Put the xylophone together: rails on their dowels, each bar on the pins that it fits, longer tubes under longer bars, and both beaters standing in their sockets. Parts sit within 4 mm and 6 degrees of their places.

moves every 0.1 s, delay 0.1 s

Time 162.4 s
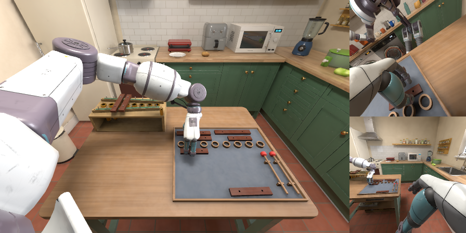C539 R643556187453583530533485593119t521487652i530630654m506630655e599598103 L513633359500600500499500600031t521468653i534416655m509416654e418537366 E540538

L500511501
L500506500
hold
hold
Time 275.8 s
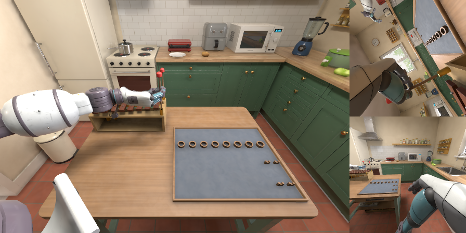C539 R643556187453583530533485593119t521487652i530630654m506630655e599598103 L478579397557503582418506557003t521454653i533432654m509430654e338566297 E540538

L500517500
L501522500
L500520500e502505501
L500514500499500500500e500499501
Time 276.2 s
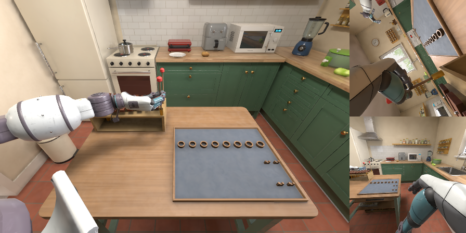C539 R643556187453583530533485593119t521487652i530630654m506630655e599598103 L479586397557503582418507557003t521454653i533432654m509430654e339570297 E540538

hold
L500502500
hold
hold
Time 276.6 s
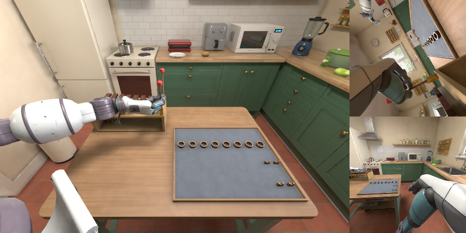C539 R643556187453583530533485593119t521487652i530630654m506630655e599598103 L478588397557504582418507557003t521454653i533432654m509430654e339569297 E540538

L500501500t501491497i499505498m499505498
Lt501497499i500502499m500502499
Lt500501500i500499500m500499500
hold
Li500499500m500499500
Lt500501500i500499500m500499500
Lt501503500i500497500m500497500
Lt501504500i500496500m500496500
Li500496500
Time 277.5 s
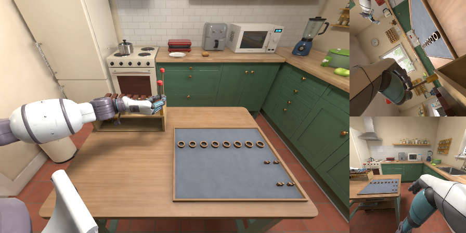C539 R643556187453583530533485593119t521487652i530630654m506630655e599598103 L478589397557504582418507557009t521458653i533429654m509427654e339569297 E540538

Li500497500
Li500498500
hold
hold
L496498495
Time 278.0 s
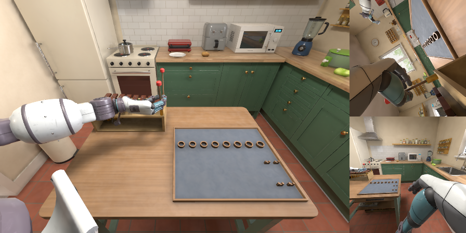C539 R643556187453583530533485593119t521487652i530630654m506630655e599598103 L478589397557504582418507557015t521460653i533425654m509424654e339569297 E540538

L491496488i501499500
L484494478
L480493471
L478493468
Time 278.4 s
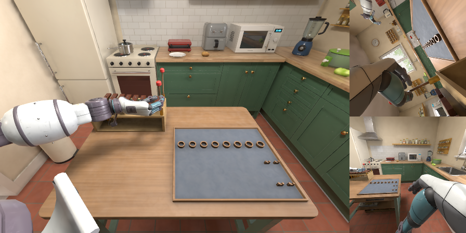C539 R643556187453583530533485593119t521487652i530630654m506630655e599598103 L474587391557504582418507557015t521460653i534424654m509424654e335568288 E540538

L479495470
L484497477
L490498485
L495499493
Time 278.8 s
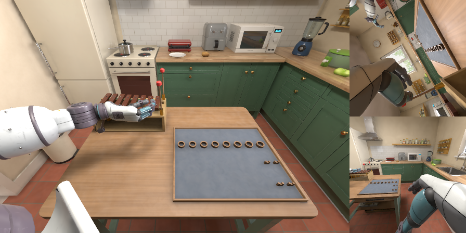C539 R643556187453583530533484593119t521487652i530630654m506630655e599598104 L466585380557504582418507557015t521460653i534424654m509424654e331565275 E540538

hold
hold
hold
hold
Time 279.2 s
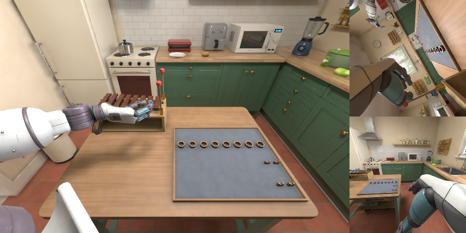C539 R643556187453583530533485593119t521487652i530630654m506630655e599598103 L465585378557504582418507557015t521460653i534424654m509424654e331565274 E540538

hold
hold
hold
hold
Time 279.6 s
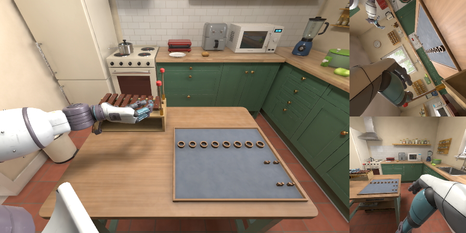C539 R643556187453583530533485593119t521487652i530630654m506630655e599598103 L465585379557504582418507557015t521460653i534424654m509424654e331565274 E540538

hold
hold
hold
hold
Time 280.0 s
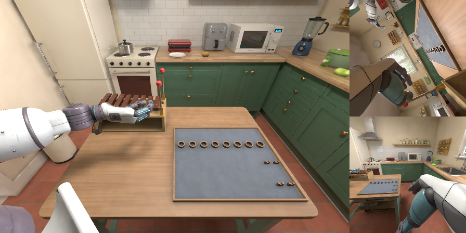C539 R643556187453583530533485593119t521487652i530630654m506630655e599598103 L465585379557504582418507557015t521460653i534424654m509424654e331565274 E540538

done
